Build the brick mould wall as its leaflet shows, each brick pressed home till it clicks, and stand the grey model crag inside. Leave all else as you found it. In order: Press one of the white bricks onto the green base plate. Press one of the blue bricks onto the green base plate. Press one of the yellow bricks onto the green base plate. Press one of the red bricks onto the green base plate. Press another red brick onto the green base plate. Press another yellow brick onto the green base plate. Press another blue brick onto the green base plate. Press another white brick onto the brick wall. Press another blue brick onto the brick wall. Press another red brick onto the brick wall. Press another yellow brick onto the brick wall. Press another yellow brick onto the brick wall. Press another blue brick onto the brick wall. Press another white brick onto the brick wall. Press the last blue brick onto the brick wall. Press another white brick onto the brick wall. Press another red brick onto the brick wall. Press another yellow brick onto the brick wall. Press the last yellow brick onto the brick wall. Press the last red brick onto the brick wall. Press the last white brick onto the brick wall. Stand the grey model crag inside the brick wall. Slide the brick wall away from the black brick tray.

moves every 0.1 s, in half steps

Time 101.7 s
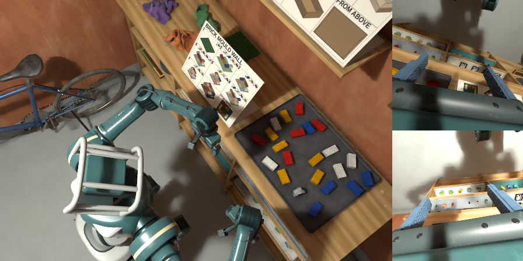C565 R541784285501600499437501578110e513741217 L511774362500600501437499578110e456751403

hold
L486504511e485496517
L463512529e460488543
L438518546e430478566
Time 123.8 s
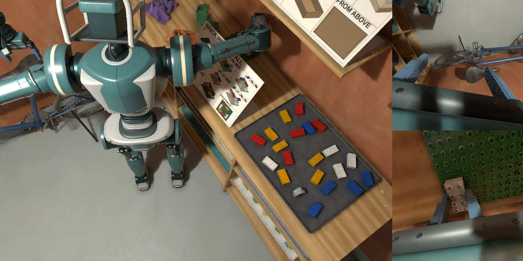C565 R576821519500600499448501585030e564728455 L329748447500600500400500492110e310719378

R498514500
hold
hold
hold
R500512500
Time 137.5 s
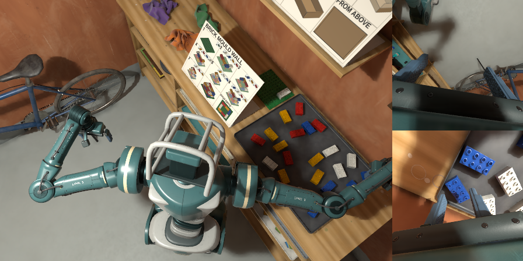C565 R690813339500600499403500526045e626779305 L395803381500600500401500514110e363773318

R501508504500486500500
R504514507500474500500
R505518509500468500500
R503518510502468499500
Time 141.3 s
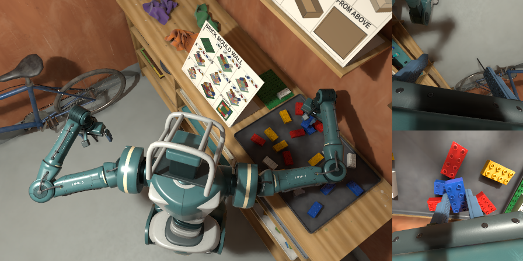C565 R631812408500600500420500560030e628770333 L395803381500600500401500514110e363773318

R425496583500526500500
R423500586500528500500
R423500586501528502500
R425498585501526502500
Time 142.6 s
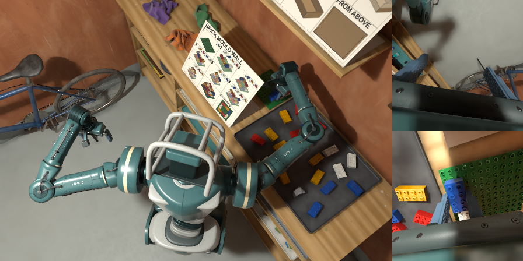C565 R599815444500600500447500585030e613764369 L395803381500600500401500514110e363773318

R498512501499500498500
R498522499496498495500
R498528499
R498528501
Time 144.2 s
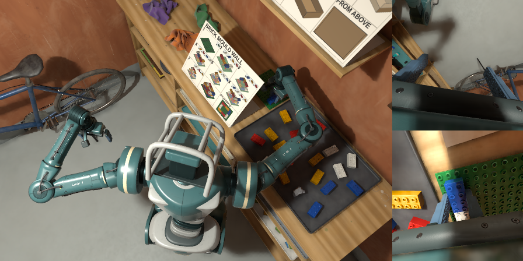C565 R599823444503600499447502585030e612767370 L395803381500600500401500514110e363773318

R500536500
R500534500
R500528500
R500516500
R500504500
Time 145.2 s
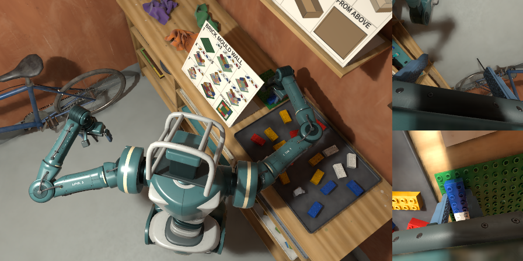C565 R599824444503600499447502585030e613768370 L395802381500600500401500514110e363773318

hold
hold
hold
hold
R500484500
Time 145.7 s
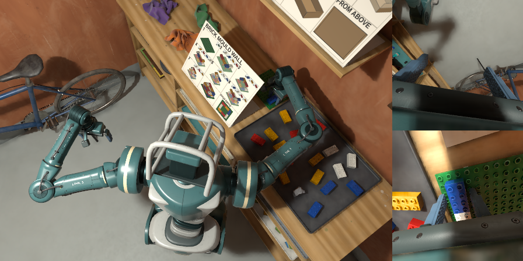C565 R599824443502600498447503585045e613768370 L395802381500600500401500514110e363773318

R503456497e500476494
R511442476
R528450439500498500500
R543470412501496502500
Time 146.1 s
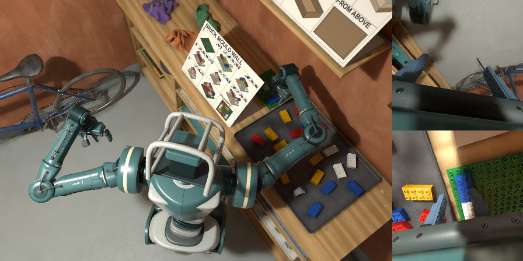C565 R602815438503600499446503584045e616764365 L395803381500600500401500514110e363773318

R548486402501494502500
R549494398501494502500
R549498398
R551498397500496500500
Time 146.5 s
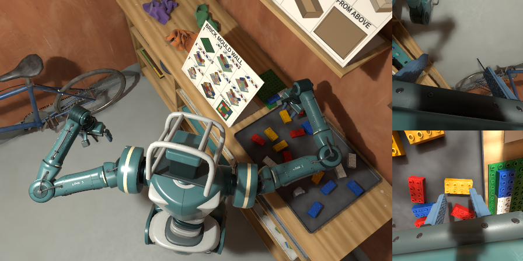C565 R613812416502600500444501583045e626767343 L395803381500600500401500514110e363773318

R549496398500494500500
R549498398499494502500
R549498398499496502500
R551498397500496500500
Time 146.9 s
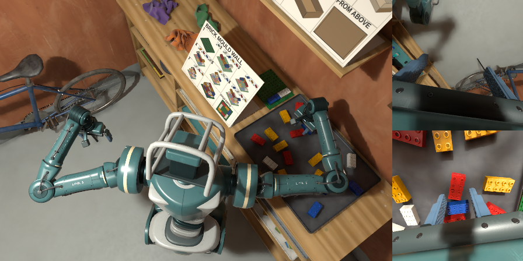C565 R623812395501600500440500580045e629773321 L395803381500600500401500514110e363773318

R551496397500496500500
R549498400498496501500e483538415
R548500404498496501500e480542427
R541506415500496500500e477530432
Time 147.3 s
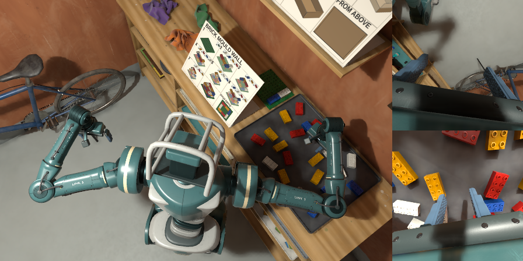C565 R634811373500600500438500579045e626782302 L395803381500600500401500514110e363773318

R532514432e478512442
R521516458498498501500e486498460
R510508484e494498487
Re499500498 Le500498500
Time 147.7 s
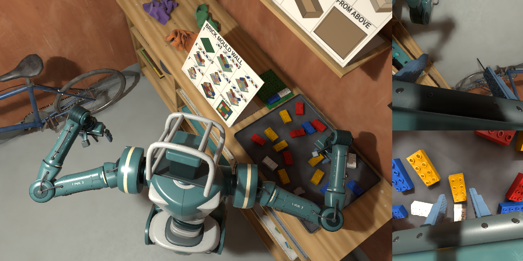C565 R639814363500600500437500578045e622783293 L395803381500600500401500514110e363773319

hold
hold
hold
R500500500
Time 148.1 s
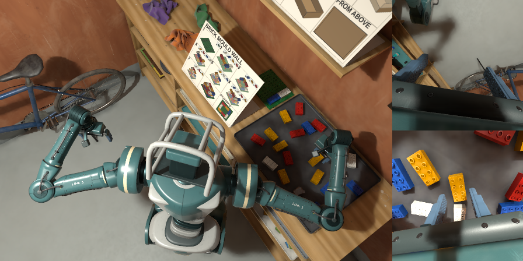C565 R638814363500600500437500578045e622783293 L395802381500600500401500514110e363773319

R500504500
R501514502500506500500
R503528503500510500500e498490494
R503538503500508500500e497486490
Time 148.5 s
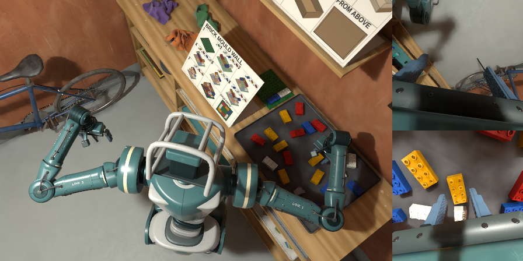C565 R639818364500600500440500580045e622782293 L395802381500600500401500514110e363773319

R500542500
R498534501
R500522500
R500510500
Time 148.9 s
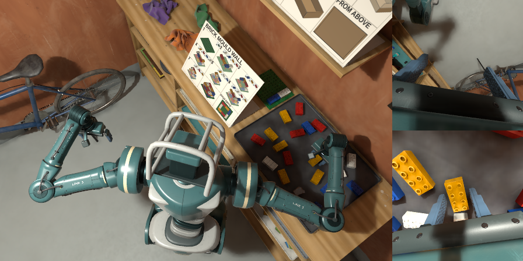C565 R639824364500600500441500581045e622781291 L395803381500600500401500514110e363773318

hold
R500500500
R500500500500500500477
hold
hold
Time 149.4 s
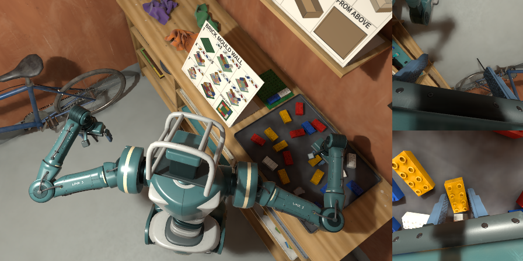C565 R639824364500600500441500580035e622781291 L395803381500600500401500514110e363773318

hold
hold
hold
R500494500
R501468502
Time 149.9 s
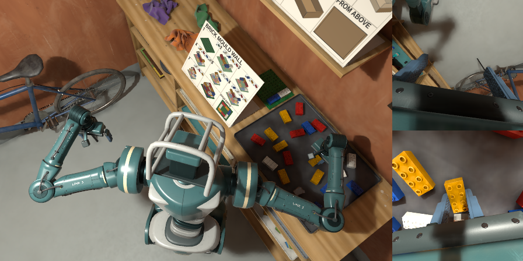C565 R639824364500600500441500580030e622781291 L395803381500600500401500514110e363773318

R497442511500496500500
R488444537500482500500
R478464565500468500500
R472484579499462498500
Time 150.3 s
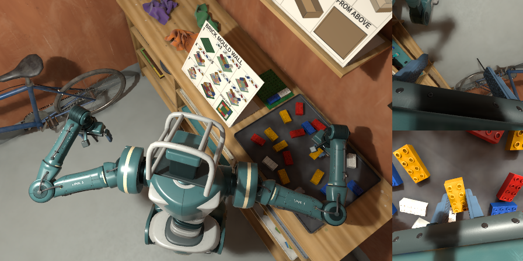C565 R636814371500600500431500573030e625779299 L395803381500600500401500514110e363773318

R467494585500460500500
R465498584500462500500
R465498584502462499500
R463498584502462499500
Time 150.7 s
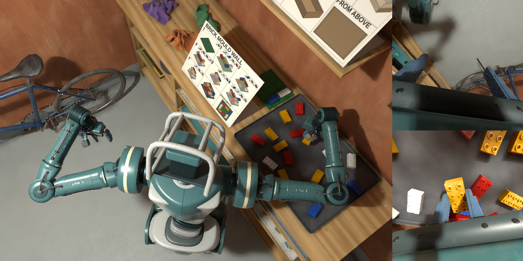C565 R629813389500600500414500550030e628775316 L395803381500600500401500514110e363773318

R462498582502460499500
R460498581502462499500
R458498582500462500500
R457498580500462500500e488482579
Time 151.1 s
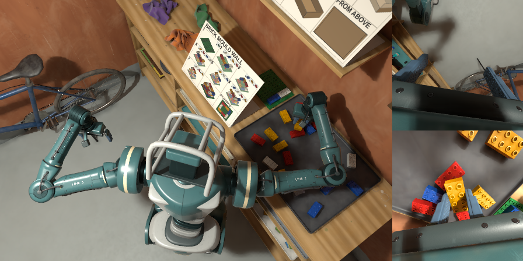C565 R620812407500600500403500524030e628772333 L395803381500600500401500514110e363773318

R457498580502462499500
R455496578502462499500
R452498577500462500500
R452498577502462499500
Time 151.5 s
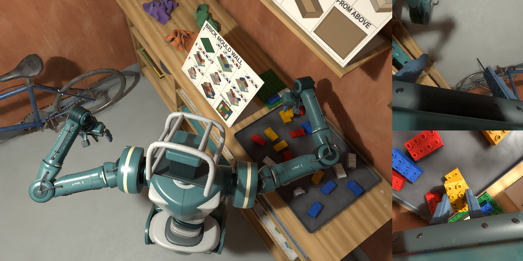C565 R610812423500600499400500496030e624769350 L395802381500600500401500514110e363773319

R452498575502462499500
R450498576502460499500
R447498574502462499500e455488574
R445498573502462499500e450488571
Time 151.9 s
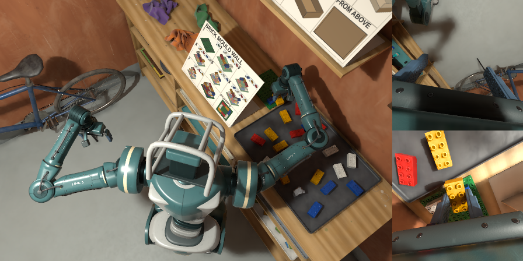C565 R599811439500600500406500467030e615767366 L395803381500600500401500514110e363773319

R447498568502464499500e449492566
R458512554502472499500
R473524535502482499500
R487520519
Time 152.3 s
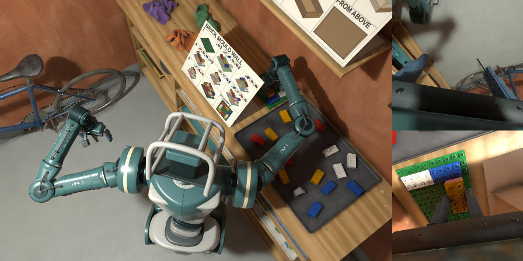C565 R590814451500600500414500448030e606767377 L395803381500600500401500514110e363773319

R494510508500498500500
hold
hold
hold
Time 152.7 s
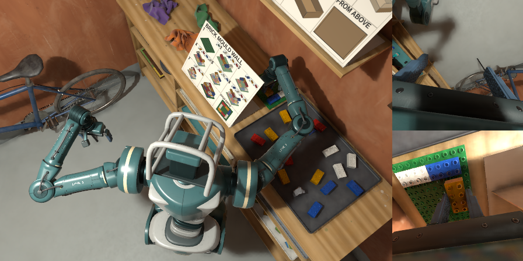C565 R589815452500600500415500447030e605768378 L395803381500600500401500514110e363773319

R498510501498500499500
R498522499
R498530499
R500528500498500501500
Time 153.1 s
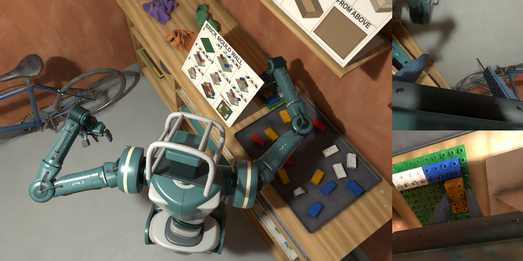C565 R589819452500600499415500447030e605770379 L395803381500600500401500514110e363773319

R500522500
R499516498
R501510498
R502508499
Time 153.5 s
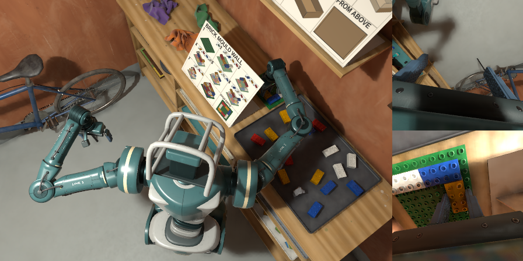C565 R589822452500600498415499447030e605771379 L395803381500600500401500514110e363773319

hold
R500504500
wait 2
R500514500
R500522500
R500530500
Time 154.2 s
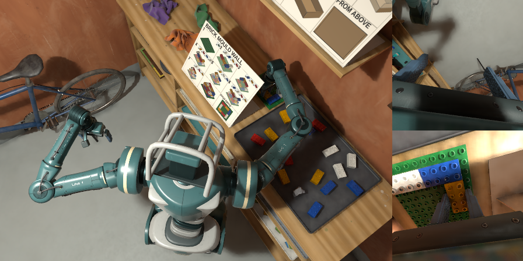C565 R589823452500600499415500447030e605772379 L395803381500600500401500514110e363773319

R500536500
R500534500
R500528500
R500516500
R500504500
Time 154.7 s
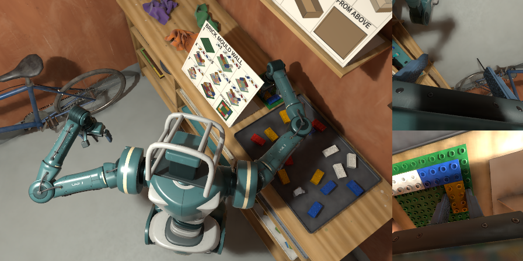C565 R589824452500600499415500447030e605772379 L395803381500600500401500514110e363773319

R500502500
hold
hold
R500502500500500500515
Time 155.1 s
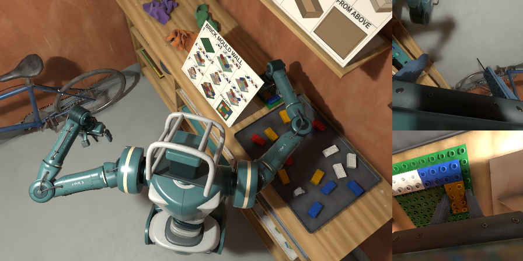C565 R589824452501600499415500447031e605772379 L395802381500600500401500514110e363773319

hold
hold
hold
R501484498
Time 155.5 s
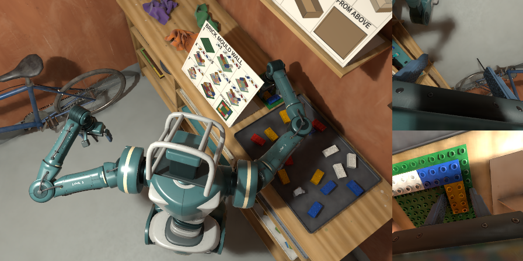C565 R589824452501600498415500447045e605772379 L395802381500600500401500514110e363773319

R503456497e500476500
R518442490500508500500e506468492
R542452479500522500500
R559472468500532500500
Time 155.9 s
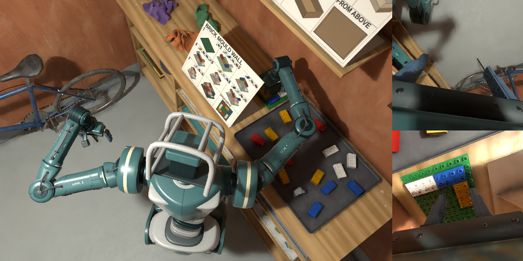C565 R595814448500600499410500456045e607768376 L395803381500600500401500514110e363773319

R564484464501534502500
R566490463500534500500
R569494465500536500500
R567496465500536500500
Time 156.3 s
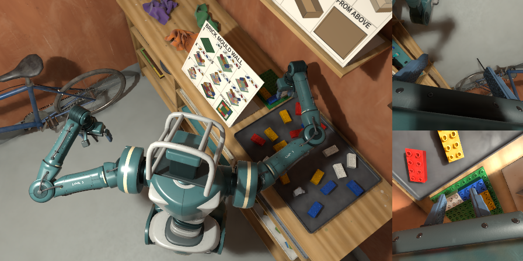C565 R609812441500600499402500481045e614768368 L395803381500600500401500514110e363773319

R568496463500536500500
R568496463500534500500
R568498463502536499500e522496462
R561506467500530500500
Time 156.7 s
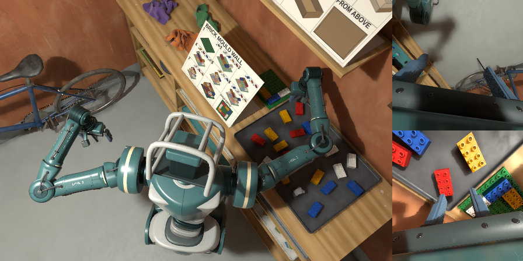C565 R622811434500600500400500504045e619768360 L395802381500600500401500514110e363773319

R550514472500520500500
R532516482499510498500
hold
R504502499500502500500
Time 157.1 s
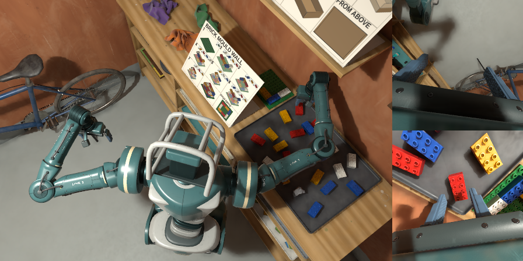C565 R630814430500600500401500514045e622769356 L395803381500600500401500514110e363773319

R500500500
hold
R498508501
R497522503
